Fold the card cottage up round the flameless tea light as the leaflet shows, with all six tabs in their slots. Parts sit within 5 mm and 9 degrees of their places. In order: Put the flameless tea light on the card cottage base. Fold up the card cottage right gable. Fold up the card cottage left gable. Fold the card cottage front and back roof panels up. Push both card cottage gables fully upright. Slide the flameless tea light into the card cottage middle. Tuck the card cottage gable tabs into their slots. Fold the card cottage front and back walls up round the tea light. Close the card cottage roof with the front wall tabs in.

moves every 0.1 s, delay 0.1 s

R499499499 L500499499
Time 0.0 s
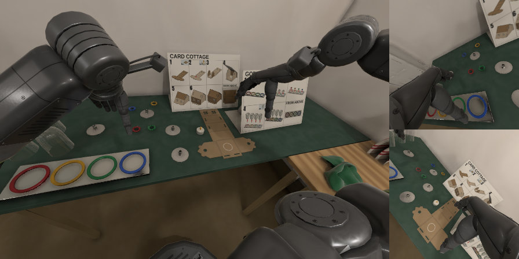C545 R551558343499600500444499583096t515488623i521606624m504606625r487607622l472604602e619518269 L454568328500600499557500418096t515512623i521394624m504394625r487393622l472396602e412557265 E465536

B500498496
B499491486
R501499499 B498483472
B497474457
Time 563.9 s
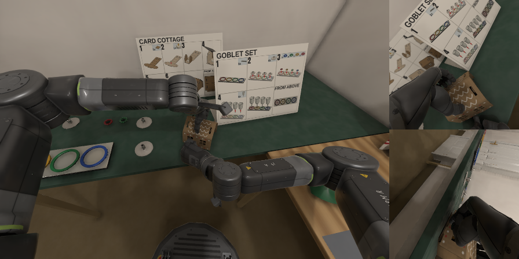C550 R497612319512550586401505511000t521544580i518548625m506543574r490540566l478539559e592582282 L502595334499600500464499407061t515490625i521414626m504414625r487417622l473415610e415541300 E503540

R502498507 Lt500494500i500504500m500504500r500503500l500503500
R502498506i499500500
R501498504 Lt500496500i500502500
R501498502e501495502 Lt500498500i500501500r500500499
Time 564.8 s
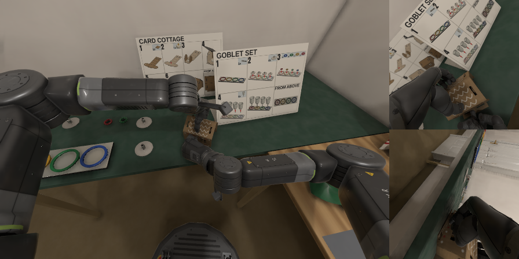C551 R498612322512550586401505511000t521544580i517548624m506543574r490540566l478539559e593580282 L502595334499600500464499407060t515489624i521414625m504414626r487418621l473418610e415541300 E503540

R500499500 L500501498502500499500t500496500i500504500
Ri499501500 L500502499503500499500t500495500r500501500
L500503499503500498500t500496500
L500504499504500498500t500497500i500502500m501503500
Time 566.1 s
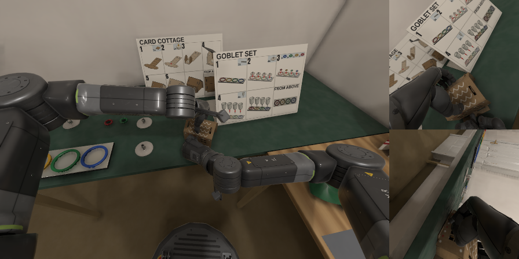C550 R498612323512550586401505511000t521544580i517548625m506543574r490540566l478539559e593580283 L503596335502600508464508407058t514489624i521415625m504417625r487419622l473418610e413542300 E503540

L499504499501500500500
R499499499 L498504498502500499500
R499500499 L498506498503500499500
L498507497503500499500
L499507497503500499500t501500501
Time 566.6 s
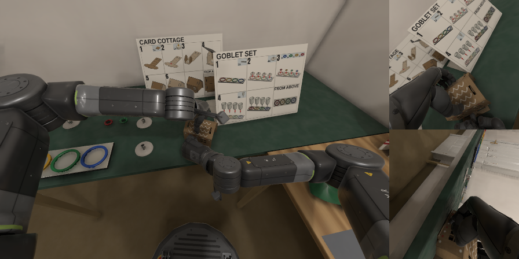C550 R497612323512550586401505512000t521544580i517547624m506543574r490540566l478539559e592580283 L502596335503599510464511407059t514490624i521414625m504416625r487419622l473418610e412543300 E503540

L499508497503500499500
L499508498t501499501i500501500
L499509498502500500500t502498501m500502500
Lt502496500i500503500m500504500
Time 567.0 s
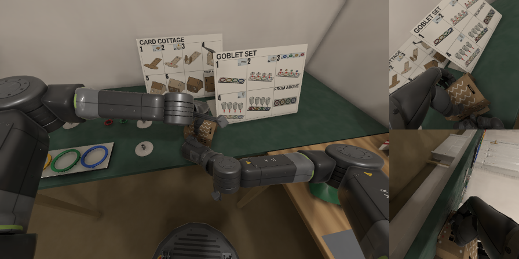C550 R497612323512550586401505511000t521544580i517547624m506543574r490540566l478539559e592580283 L502596334504599513464514408060t514490624i521414625m504415625r487418622l473418610e412544300 E503540

Lt501494500m500503500
hold
Lt501495501r500501500
Lt501496501i500502500
Lt501497501
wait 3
L498509500t502493500i500504500
L498510500502500499500
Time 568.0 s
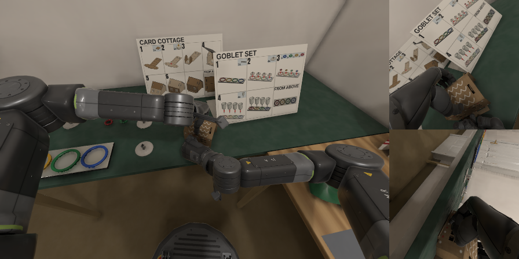C550 R497612323512550586401505512000t521544580i517547624m506543574r490540566l478539559e592580283 L502596334504599514464514408059t514489624i521414625m504415625r487417622l473418610e412544300 E503540

R500500501 L498511499
R500500501 L498512499502499499500i500503500
L498513499502499499500
hold
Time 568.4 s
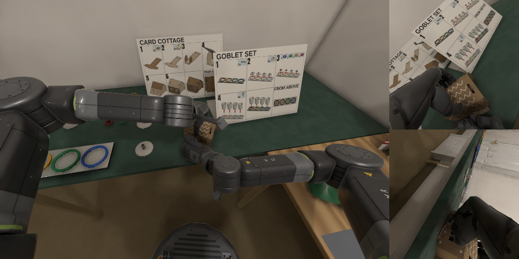C550 R497613323512550586401505511000t521544580i517547624m506543574r490540566l478539559e592581283 L502596334505599515464516408059t513488624i521414625m504414626r487417622l473418610e412544300 E503540

L498514500502500499500
hold
L498514500502500500500
hold
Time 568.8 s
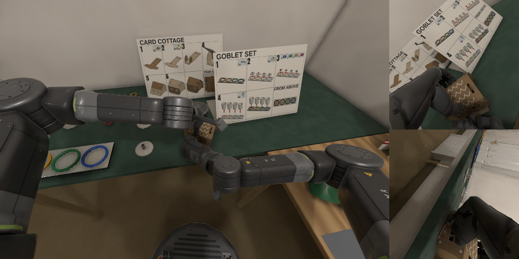C550 R497613323512550586401505511000t521544580i517547624m506543574r490540566l478539559e592581283 L502596334506599516464517408058t513488623i521414625m504414626r487417622l473418610e411545300 E503540

hold
L499511500
L500508500
R500499500 L500505499r500501500
L499503499
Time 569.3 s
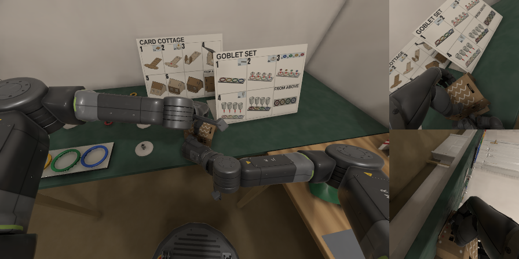C550 R497613323512550586401505512000t521544580i517547624m506543574r490540566l478539559e592581283 L502596334505599516464517408058t513488624i521414625m504414626r487417622l473418610e412544300 E503540

L499500498
L500498498t502495500
L500497498
L500496498t501495500i500505500m500506499l500501500
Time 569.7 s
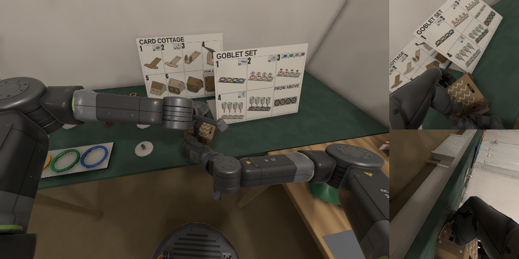C550 R497612323512550586401505512000t521544580i517547624m506543574r490540566l478539559e592580282 L502595333505598517464518408056t514486624i521415625m504415626r487417622l473418610e411544299 E503540

Li500505500l500502500
Ri500501500 L500498499t500495500r500501500
Ri500502501 Lt500494500i500504500m500504500l500502500
Ri500502501 Li500504500l500502500
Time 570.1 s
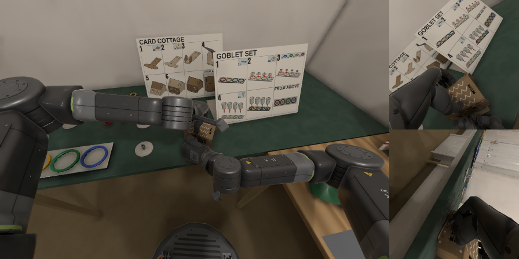C550 R497612323512550586401505511000t521544580i517546624m506543574r490540566l478539559e592580282 L502595333506598517464518408051t514484624i521418625m504418625r487418622l473420610e411544299 E503540

Ri500502501 Li500504500m500504500r500501500l500502500
Li500504500m500505500l500502500
R499499499i499501500 Lt500497500i500503500m500504500
R496498494 Lt500499500i500501500m500501500l500499500
R492495488 Lt500501500i500499500m500499500r500499500
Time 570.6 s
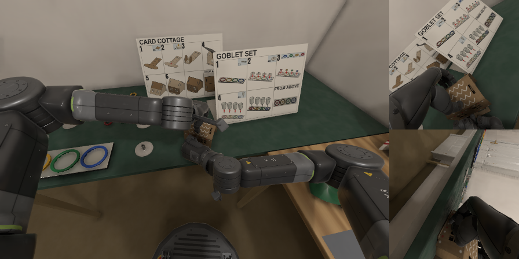C550 R497612323512550586401505512000t521544580i517547624m506543574r490540566l478539559e592581282 L502595333506598518464518408049t514483624i521419626m504419626r487419622l472423610e411544299 E503540

R486492479 Lt500501500i500498500m500498500r500498500l500497500
R482490474500499500500i500502501 Lt500502500i500497500m500497500r500497500l500497500
R481490471500498500500 Lt500503500i500497500m500497500r500496500l500496500
R482489472500497500500 Lt500508500i500494500m500494500r500494500l500493500
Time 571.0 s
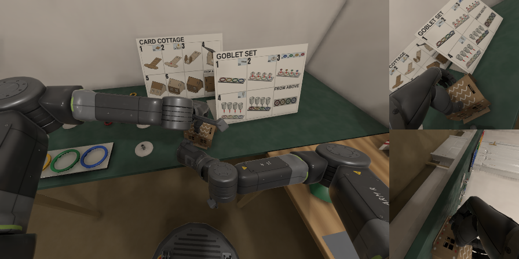C550 R493610316512550586401504511000t521544580i517547624m506543574r490540566l478539559e587582284 L502595333506598517464518408052t514484624i521417626m504417626r487417622l472420610e411544299 E503540

R483490474500497500500e480502509 Lt501513500i500493500m500493500r500493500l500491499
R485491477500497500500 Lt501509500i500496500m500496500r500496500l500493499
R489493481
R493495487500498500500 Ll500498499
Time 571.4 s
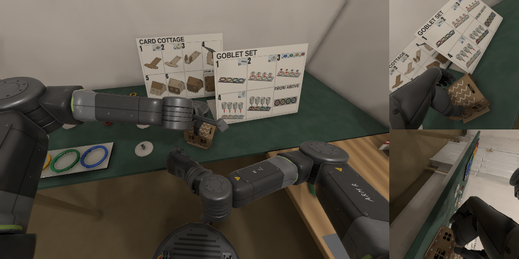C550 R486606306508550586400504507000t521544580i517548625m506543574r490540566l478539559e579584287 L502595333506598517464518408071t515496625i521410626m503410626r487410622l472411609e411544299 E503540

R496497492
Ll501500500
Ll501501501
hold
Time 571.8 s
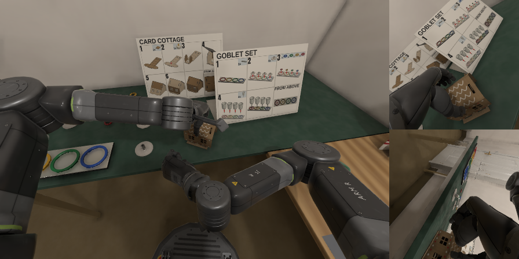C550 R484605303507550586400504505000t521544580i517548625m506543574r490540566l478539559e576584288 L502595333506598517464518408071t515496624i521410626m503410626r487410622l472409608e411544299 E503540

Ll500499500
L501499500499500500500
L503500502495500502500
L505502503492500503500e510493503
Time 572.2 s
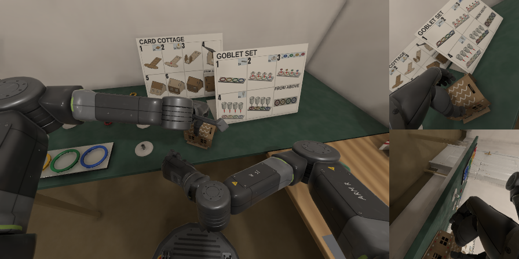C550 R484605303507550586400504505000t521544580i517548625m506543574r490540566l478539559e576584288 L502595333505598516464517408071t515496624i521410626m503410626r487410622l473408608e412544299 E503540

L505503503491500504500
R501499499 L503505502492500503500
L502507501492500503500
L500507499493500503500
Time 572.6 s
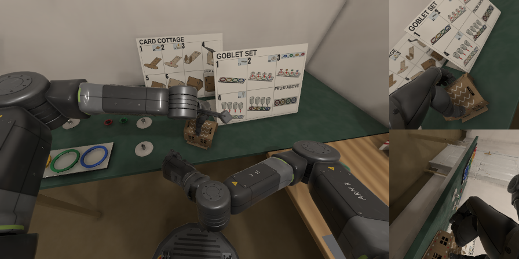C550 R484605303507550586400504505000t521544580i517548625m506543574r490540566l478539559e576584288 L504596334501600506464506407071t515496624i521410626m503410626r487410622l473408608e415542300 E503540

L498504497496499502500i500501500
L493504494498497501500m501501500
L488504491499496500500m501503500
L484503489499495500500t500496500m500501500r500504500l500504501
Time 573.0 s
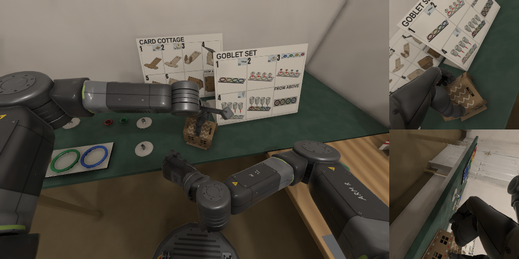C550 R484605303507550586400504505000t521544580i517548625m506543574r490540566l478539559e576585288 L503597334499600501465500406073t515497624i521409625m504409625r487410622l473408608e416542301 E503540

L482503488499494501500t500491500i499504500m500502500
L481503488499494501500t500492500
L483503489499494501500m500503500r501500500
L486503490499495501500t500496500i500503500m500502500
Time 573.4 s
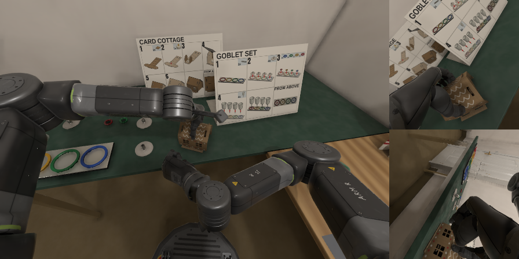C550 R484605303507550586400504505000t521544580i517548625m506543574r490540566l478539559e576585288 L497597330499600501472500404071t515495624i521409625m504408625r487411622l473412609e411542299 E503540

L490503492499496501500t499497500
L493503494t500498500i500502500m500501500
Lt500499500r500499500
hold
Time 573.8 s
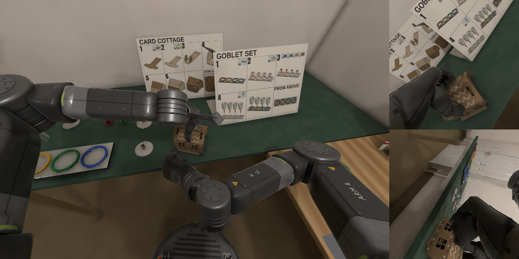C550 R484605303507550586400504505000t521544580i517548625m506543574r490540566l478539559e576584288 L493597328499600501476500403072t515495624i522408625m504408625r488411622l473412609e408542298 E503540

Li499502501
Lt500500501
L498501499
R501499499 L497493499t500499500i500502500e499493499
R502499498500501500500 L496484501500501500500t500495500i500505500m499503500e494488496
R504499497 L491478504501506499500t500492500m500502500l500498500
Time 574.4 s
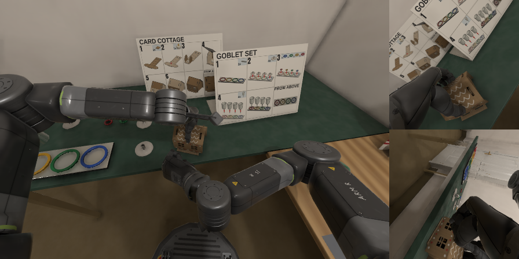C550 R484605303507550586400504505000t521544580i517548625m506543574r490540566l478539559e576585288 L493597327499600500477500403073t516496625i521408625m504408625r488410622l473412609e408541298 E503540

R505498495500502500500 L486478508502511499500t499502500i500501500l500496499
R507499494 L478483513502514499500i500499500
R507498495500502500500 L473485519502515499500i500498500
R506498496500502500500 L470489523502516499500
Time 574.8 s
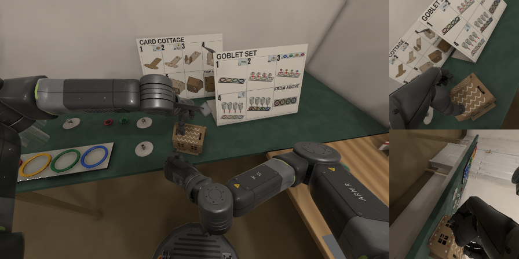C550 R486605302509550586400504507000t521544580i517548625m506543574r490540566l478539559e577585288 L488590330500600502465502406068t515494625i521412625m504410625r488410622l472409609e400539293 E503540

R505499496500502500500 L471493523502516499500
R506499496500502500500 L474497522502516499500
R507499496 L477499521502516498500
R507498496500502500500 L479502521502517498500
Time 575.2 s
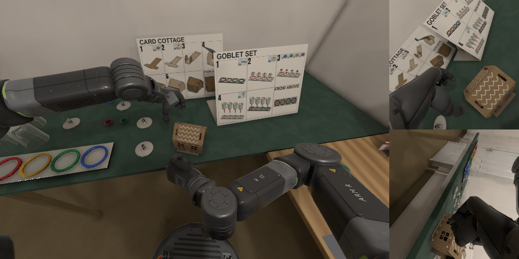C550 R488605300511551586401504510000t521544580i517548625m506543574r490540566l478539559e578586287 L477587340502600504446504416071t515496625i521410625m504410625r488410622l473408608e390541286 E503540

R506498496 L480504521502516498500
R505498496500502500500 L480507522503516498500
R506498496 L481509522502516498500
R506498496501502500500 L483512522502516498500
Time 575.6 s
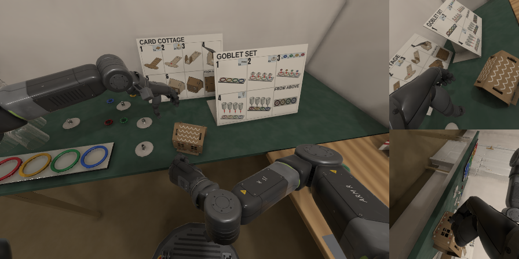C550 R491604299512551585401504512000t521544580i517548625m506543574r490540566l478539559e578586286 L469589348506600506429508430071t515496625i521410625m504410625r488410622l473408608e385546283 E503540

R507498496 L486514522502516498500
R507498496500502500500 L487517522502515499500
R506498497 L488516520502513499500e510513509
R504498497500501500500 L491513516502511499500
